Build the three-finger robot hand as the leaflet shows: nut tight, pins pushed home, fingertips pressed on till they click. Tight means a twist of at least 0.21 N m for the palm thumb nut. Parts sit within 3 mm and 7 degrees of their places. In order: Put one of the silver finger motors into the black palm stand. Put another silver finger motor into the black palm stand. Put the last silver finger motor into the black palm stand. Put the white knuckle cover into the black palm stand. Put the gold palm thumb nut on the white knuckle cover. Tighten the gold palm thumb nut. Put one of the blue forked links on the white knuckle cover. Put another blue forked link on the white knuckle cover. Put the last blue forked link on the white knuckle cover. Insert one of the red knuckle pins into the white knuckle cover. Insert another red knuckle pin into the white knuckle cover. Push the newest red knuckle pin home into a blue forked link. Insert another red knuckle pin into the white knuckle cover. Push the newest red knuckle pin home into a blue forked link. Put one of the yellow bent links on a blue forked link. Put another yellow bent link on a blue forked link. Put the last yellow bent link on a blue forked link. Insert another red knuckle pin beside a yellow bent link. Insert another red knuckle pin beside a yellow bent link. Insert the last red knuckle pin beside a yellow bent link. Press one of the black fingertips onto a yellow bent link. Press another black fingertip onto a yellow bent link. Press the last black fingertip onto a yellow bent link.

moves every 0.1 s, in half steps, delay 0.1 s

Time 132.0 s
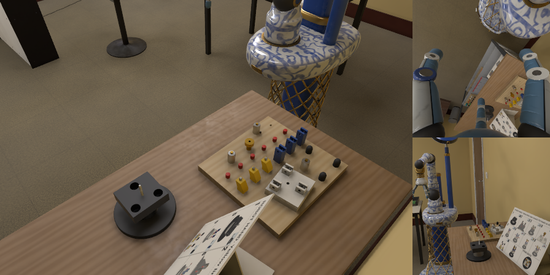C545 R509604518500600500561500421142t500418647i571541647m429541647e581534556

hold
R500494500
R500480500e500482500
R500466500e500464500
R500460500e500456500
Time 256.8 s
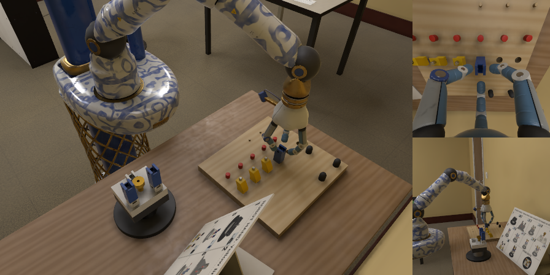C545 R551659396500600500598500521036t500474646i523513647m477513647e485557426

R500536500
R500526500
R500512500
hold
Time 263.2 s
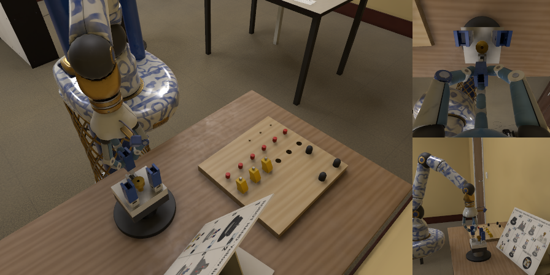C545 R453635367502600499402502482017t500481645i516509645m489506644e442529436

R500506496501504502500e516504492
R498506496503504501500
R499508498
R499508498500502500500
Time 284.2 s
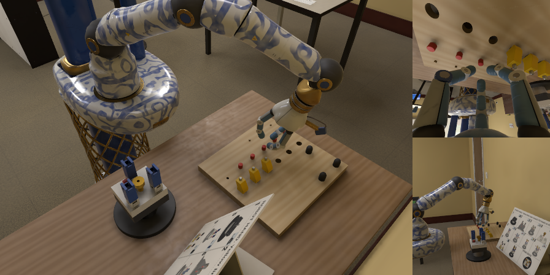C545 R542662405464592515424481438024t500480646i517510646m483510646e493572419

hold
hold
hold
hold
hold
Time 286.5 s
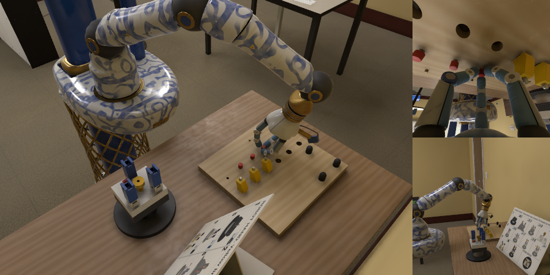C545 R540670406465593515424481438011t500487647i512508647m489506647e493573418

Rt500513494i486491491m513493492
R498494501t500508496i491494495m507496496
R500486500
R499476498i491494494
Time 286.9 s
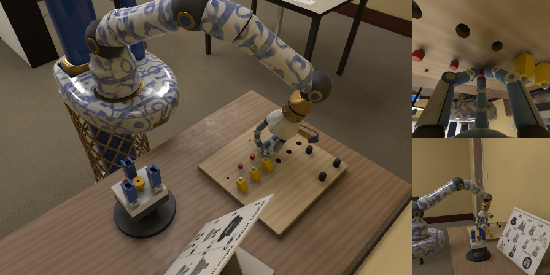C545 R540669407465593515424481438008t500488646i511507646m491505645e493573418

R500472500i491493494
R498476501
R498484501
R500490500
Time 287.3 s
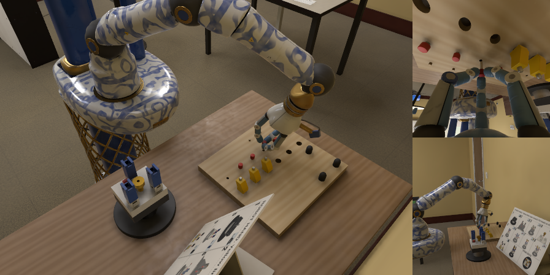C545 R540664407465593514424481438008t500488646i512507646m491506645e492570419

hold
hold
hold
R500494500
R500484500
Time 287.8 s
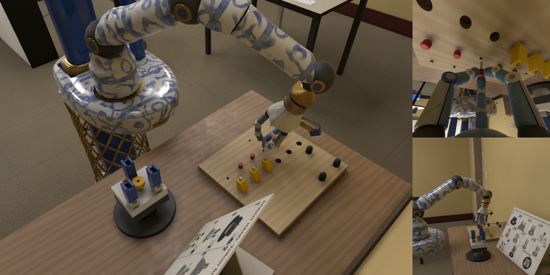C545 R540663407465593515424481438008t500488646i512507646m491506645e492570419

R497462499
R493440495501498497500
R482416487505496493500
R467398478511492490500
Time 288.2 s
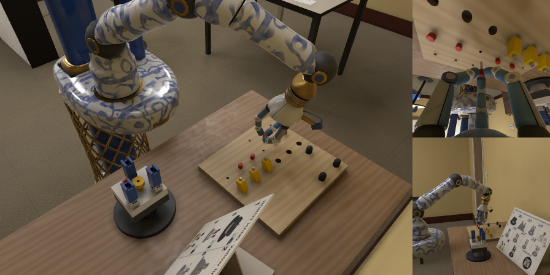C545 R540656406466593514424482437008t500488646i512507646m491506645e489565420

R449394465514490484500t500509495i490491493m508495495
R435400454518486478500t500510495i488491493m510495495e405432480
R421412445520482472500t500512494i487490492m511494494
R414428440522482469500
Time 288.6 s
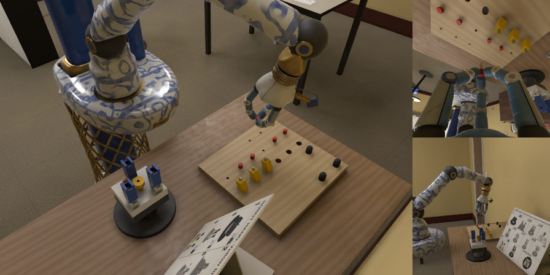C545 R530634399477595521428498431008t500488646i512507646m491505645e473551417

R412442439522480467500
R411452437520480463500t500511494
R408462436519480462500
R405472435516480461500
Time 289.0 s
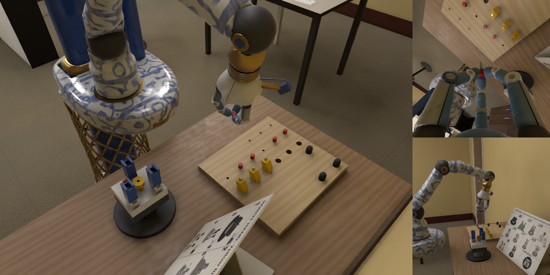C545 R512620386497594533442525423008t500488646i512507646m491506645e452541415

R404480434513480460500
R407486435513480458500
R407494435513480458500e430520459
R405500435510482457500e429530451
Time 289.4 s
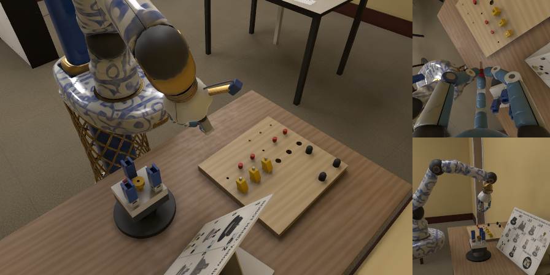C545 R493615372520588544465548419008t500488646i512507646m491506645e437540411

R405508435506482454500
R406514437504484453500
R408522436504486453500
R409530438501486453500
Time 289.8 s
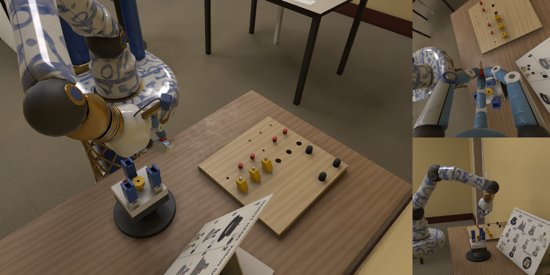C545 R473616358541575552494559419008t500488646i512507646m491506645e422548400

R412542441499488453500
R416552444499490453500
R422568447498492456500
R432584453496494460500
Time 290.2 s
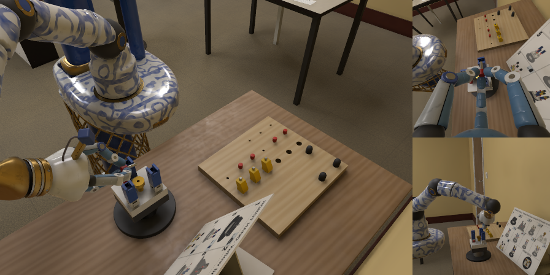C545 R454624345560557557523556420008t500488646i512507646m491506645e407566388

R450602467495496467500
R471608481497498477500i487489491m510494494
R495588498498498487500
R513562512
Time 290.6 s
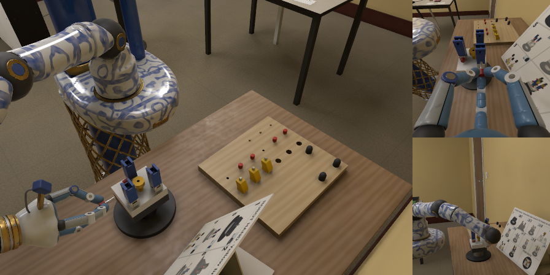C545 R443644337571541557538546420008t500488646i512507646m491506645e400592379

R516532514500500500500
R514514511t500510495i488490492m508495495
Rt500509495i490491493m507496496
Rt500508496i491492494m505497497
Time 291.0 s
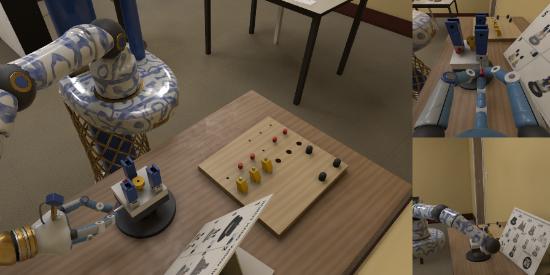C545 R445652340572539558540545420008t500488646i512507646m491506645e400595378

R500498500498500501500
hold
hold
R500500500
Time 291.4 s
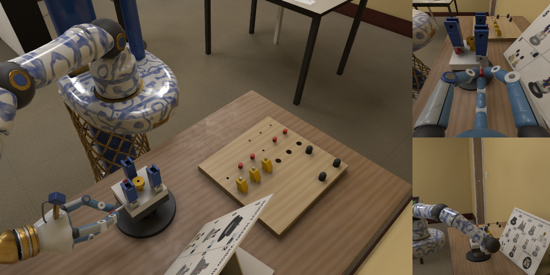C545 R446652340571540557540545420008t500488646i512507646m491506645e400594379

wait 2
R501498502502502499500
R504498504503502496500
R508496507503504496500
R507498505e487498504
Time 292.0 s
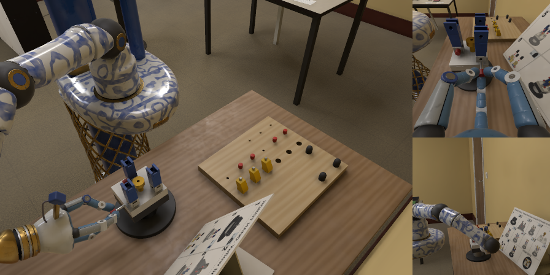C545 R446652340572539557539545420008t500488646i512507646m491506645e399594379

R504500504e492500502
R504504503
R504502504
R506500508
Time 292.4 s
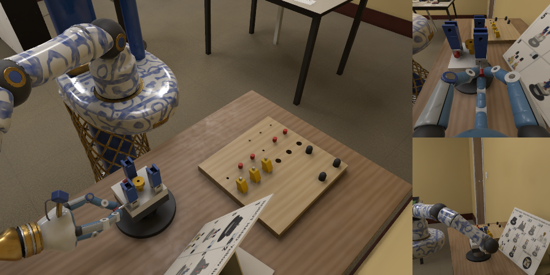C545 R447652341573538556538545420008t500488646i512507646m491506645e398594380

R508500507
R510500506
R509500509
R508500507
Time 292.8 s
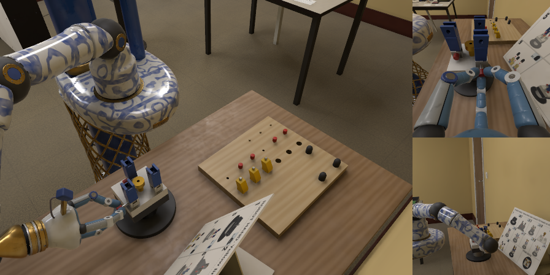C545 R449652343573538556538545420008t500488646i512506646m491506645e398592380

R508500507
R506500504t501509496i490492494m504496498
hold
hold
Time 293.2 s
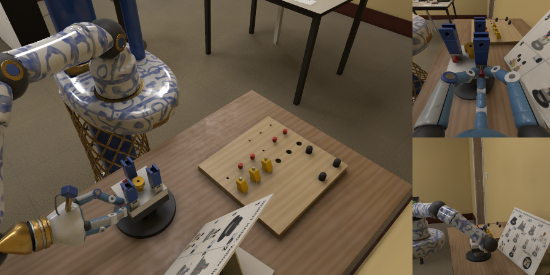C545 R451652344573538556538545420008t500488646i512506646m490506645e397590380

Rt501507496i492494495m504497498
Rt500503498i497498498m502499499
Rt500499500i501500500m500501500
Rt500499500i501500500m499501500
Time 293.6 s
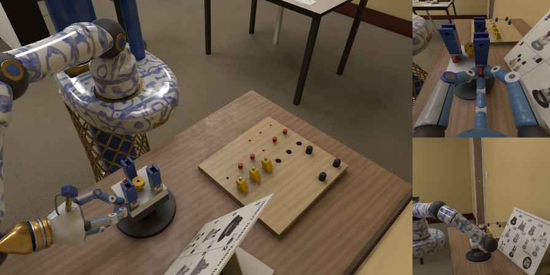C545 R451653344573538556538545420009t500488646i512507646m490505646e397590380

Rt500498500i502501500m498501500
Rt500498500i502501500m497501500
Rt500494500i504503500m495503500
Ri504503500m495503500
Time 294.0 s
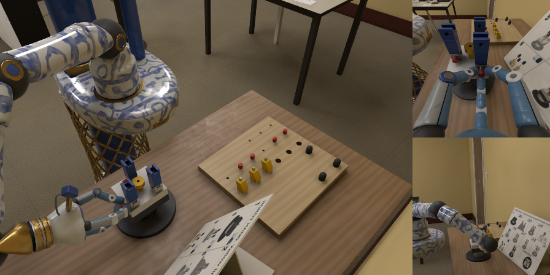C545 R451653344573538556538545420014t500485646i514508646m488507646e397590380

Ri503502500m495503500
Rm497502501
hold
hold
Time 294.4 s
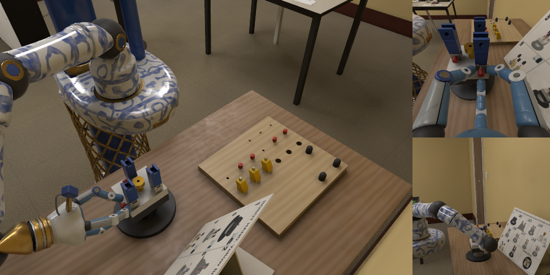C545 R451653344573538556538545420024t500480646i518510646m483510646e397590380

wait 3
R494500496
R489500492
R486500489
R485500487
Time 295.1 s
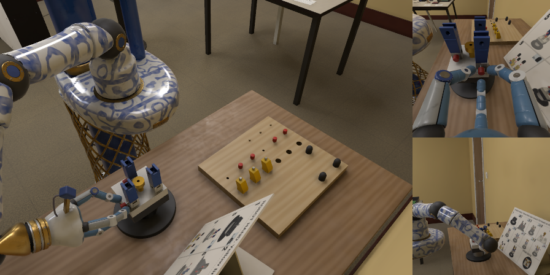C545 R450653343573538556538545420025t500480646i518510646m482510647e397591380

R486500489
R488500490
R488502499
R488506508
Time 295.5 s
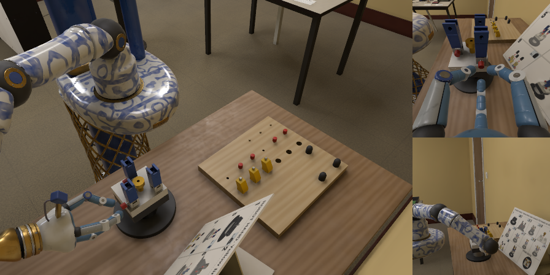C545 R446653341573538556538545420025t500480646i518510646m482510647e398594379

R487506513
R488506513
R494504510
hold
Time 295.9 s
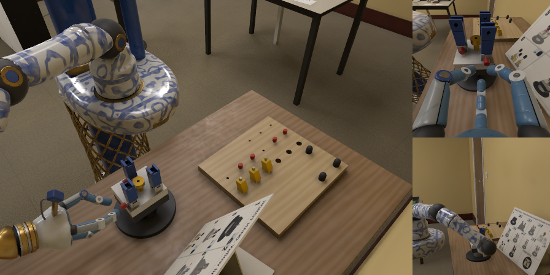C545 R444654343573538556538545419025t500480646i518510646m482510647e396593380

R504498504
R507498505
R508498507
R508498507
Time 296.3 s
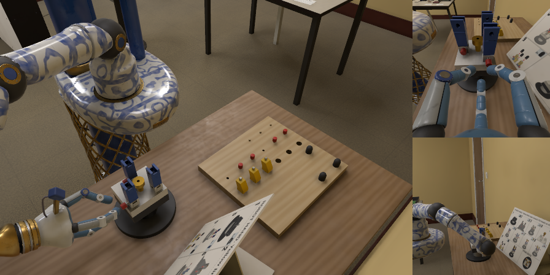C545 R444654344573538556538545420025t500480646i518510646m482510647e395592381

R508496507
R507496505
R504498504
hold
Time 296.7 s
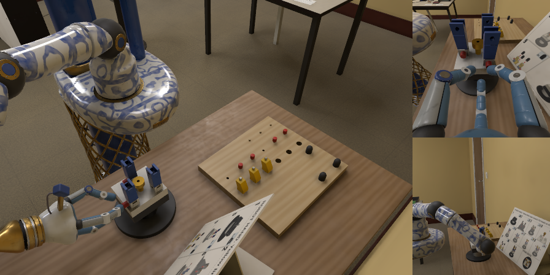C545 R446653346573538556538545420025t500480646i518510646m482510647e395590381

Ri500500501
hold
Ri501500501
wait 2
R496500497
R492494493
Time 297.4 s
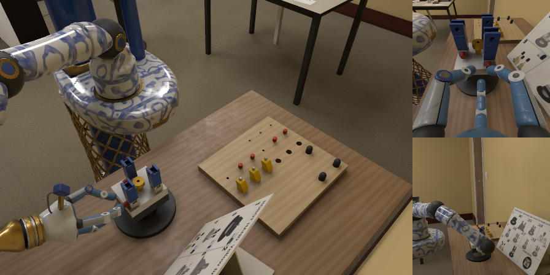C545 R446653346573538556538545420024t500480646i517510646m482510647e395590382

R487476488
R487454488497500499500
R499420498494500501500
R517392512488498504500
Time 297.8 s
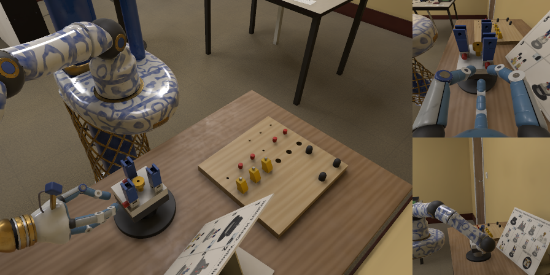C545 R444648344573538556538545419025t500480646i518510647m482510647e395589382

R538386528480498505500
R555394539473498509500
R570408550470498511500e525378577
R580424558468496512500
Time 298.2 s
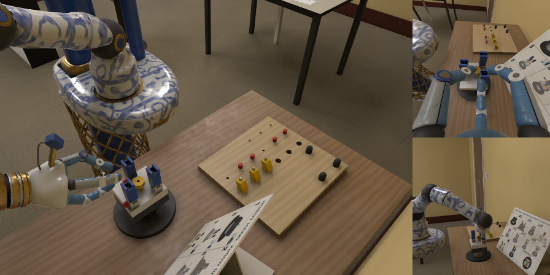C545 R451626349571549550537534414025t500480646i518510647m482510647e398565392

R587438562466494512500
R590450565464494513500
R592460568462494514500
R595466569463492516500
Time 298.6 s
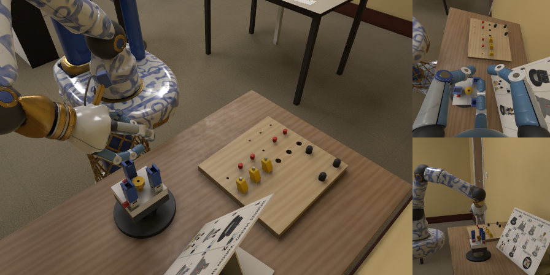C545 R469612361564567538538515409025t500480646i518510647m482510647e407542411

R595476569466490517500
R595484569466490517500
R597490568467490519500
R597496570467490519500
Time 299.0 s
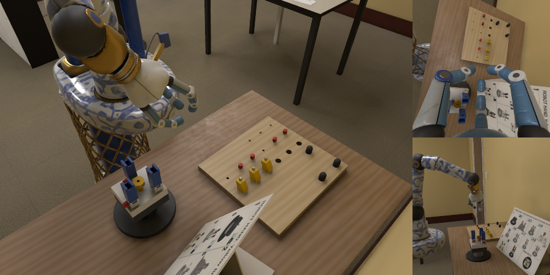C545 R489608376553582521543496410025t500480646i518510647m482510647e423529432

R597502568468488521500
R595508569469488522500
R597514568470488521500
R597520568470488521500
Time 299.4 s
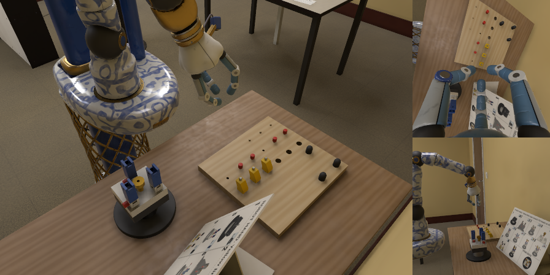C545 R509609391537593504553482417025t500480646i518510647m482510647e432527445

R596528566473488522500
R595536565473488522500
R594546563474488524500
R594554563476488523500
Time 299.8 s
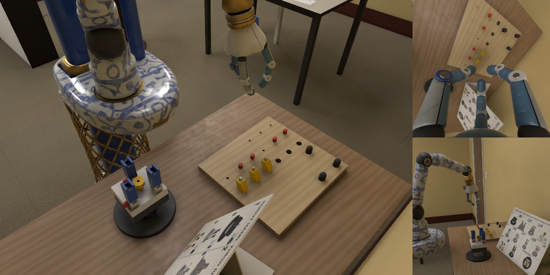C545 R529615405521597487564476427025t500480646i518510647m482510647e441530435

R590568560476488523500
R583582555479490524500e635572480
R574598550482492522500e631582493
R563610540485492519500e618586508
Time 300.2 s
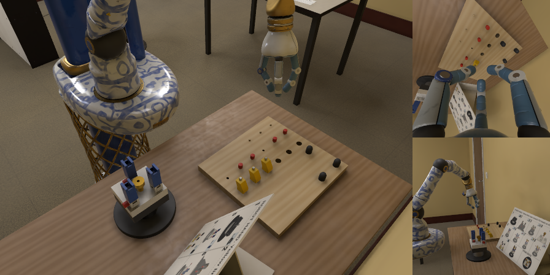C545 R548629419505596472574478437025t500480646i518510647m482510647e468542427

R546616529487494513500e597582514
R530618516491496509500e575576512
R515600504496496504500e548558503
R504576496
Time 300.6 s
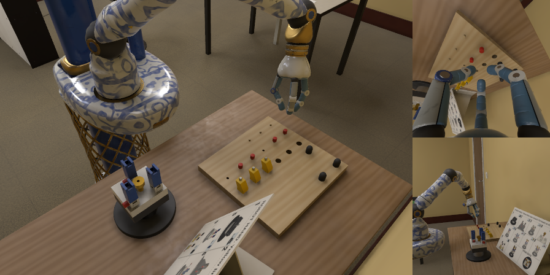C545 R559653426496593464579481442025t500480646i518510647m482510647e490560429

R496546493498500501500
R496524493
R497510495
hold
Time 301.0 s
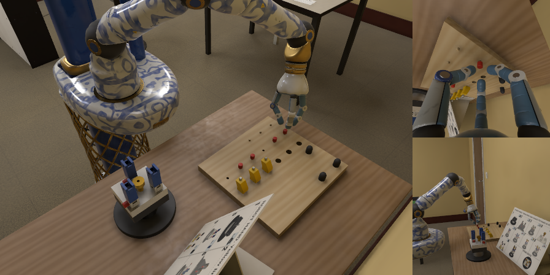C545 R560664425495592462580481443025t500480646i518510647m482510647e494566429

hold
hold
hold
R497504499
R497510499
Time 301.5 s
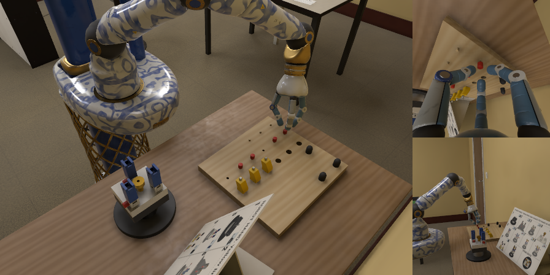C545 R559664424495593462580481443025t500480646i518510647m482510647e494566429

R498518496
R497524495
R496520493
R499514494
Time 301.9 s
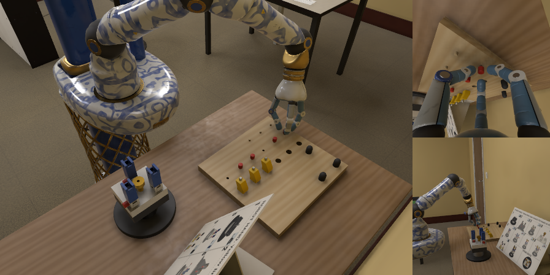C545 R559669424495593462580481443025t500480646i518510647m482510647e495568429

hold
R500502500
Rt500503500i497498500m503498500
Rt500505500i495497500m504497500
Rm505497500
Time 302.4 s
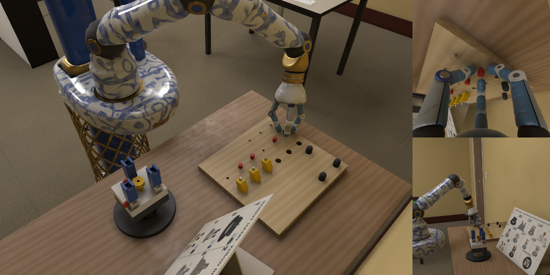C545 R559670423495593462580481443024t500480646i518510647m483510647e495568428

Rt500505500i495497500m505497500
Rt500505500i495497500m505497500
Rt500505500i495497500m505497500
Rt500502499i496498498m503498498
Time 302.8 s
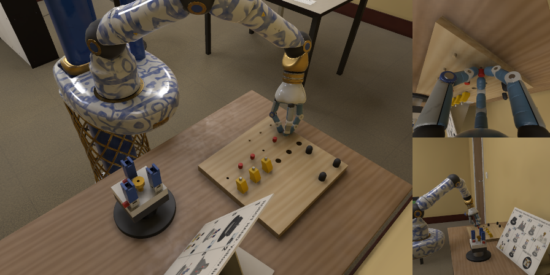C545 R559670423495593462580481443012t500486647i513507647m488507647e495568428

Rt500506496i491494494m508495494
Rt500510494i486491490m513493491
R499494498t500508496i490493494m509496495
R499486498
